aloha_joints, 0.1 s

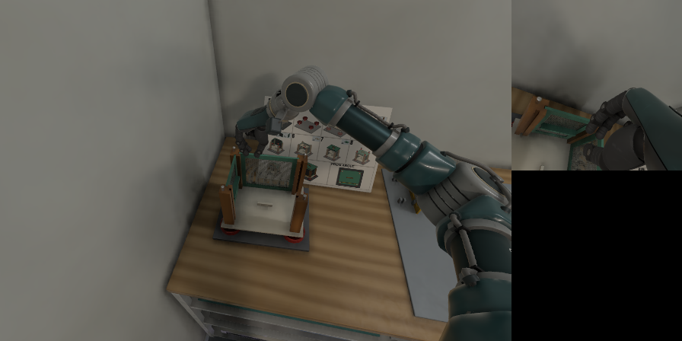R joints 67 37 -60 94 78 -69 -10, 586 -38 287, 0 1 -100, 52 86 1, 12, tips 15 34 124, 24 60 126, 6 61 125, -10 41 66, -21 39 60. Torso joints 848. Base. Head -5 48. Camera 133 -10 718, 67 -5 -74, -8 -100 0
[1.174, 0.645, -1.045, 1.634, 1.370, -1.209, -0.172, 0.12, 0.015, 0.034, 0.124, 0.024, 0.060, 0.126, 0.006, 0.061, 0.125, -0.010, 0.041, 0.066, -0.021, 0.039, 0.060, 0.848, 0.000, 0.000, 0.000, -0.083, 0.836]

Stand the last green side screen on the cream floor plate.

[1.186, 0.713, -1.059, 1.706, 1.322, -1.202, -0.027, 0.12, 0.015, 0.033, 0.124, 0.024, 0.060, 0.126, 0.006, 0.061, 0.125, -0.010, 0.041, 0.065, -0.021, 0.039, 0.060, 0.847, 0.000, 0.000, 0.000, -0.084, 0.836]
